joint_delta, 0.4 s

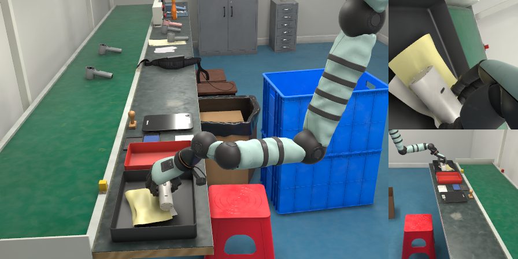R joints -16 14 90 53 -53 -59, 549 -17 54, 7 -49 -87, 99 14 0, 31, tips 15 21 124, 22 67 125, 5 68 125, -13 67 122, -32 67 109. Torso joints 267. Base. Camera 477 1147 792, -2 -91 -42, -100 4 -4

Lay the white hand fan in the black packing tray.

R503496480475515531486t502531490i500487497m500487495r500495499l499499500 B500500500
